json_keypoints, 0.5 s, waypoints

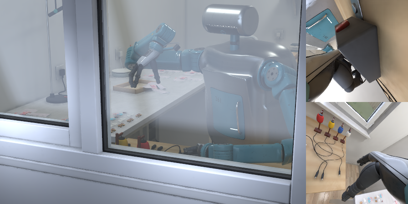R 420 -202 259, 0 0 -100, 100 0 0, 96, tips 15 -12 123, 21 106 124, 4 106 125. L 495 130 53, 61 -74 -28, 77 64 -3, 1, tips 16 -35 106, 19 -56 109, 6 -45 63. Camera 1492 1546 703, -52 -82 -25, -84 54 -1
{"right": {"points": [420.1, -202.0, 378.5, 362.0, -202.0, 258.5, 478.0, -202.0, 258.5], "thumb": [15.0, -11.9, 123.1], "index": [21.2, 105.6, 124.3], "middle": [4.0, 106.1, 125.3]}, "left": {"points": [421.4, 218.5, 86.5, 502.8, 136.4, 52.8, 486.9, 123.1, 53.3], "thumb": [16.2, -35.1, 105.6], "index": [19.2, -56.3, 108.7], "middle": [6.4, -45.3, 63.1]}}

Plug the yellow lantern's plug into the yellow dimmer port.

{"right": {"points": [420.6, -201.9, 378.6, 362.6, -201.8, 258.6, 478.6, -201.9, 258.6]}, "left": {"points": [422.1, 219.1, 84.6, 507.0, 140.0, 50.6, 484.2, 120.8, 51.4], "thumb": [16.0, -27.2, 106.5], "index": [17.4, -65.1, 107.8], "middle": [6.5, -44.3, 65.1]}}
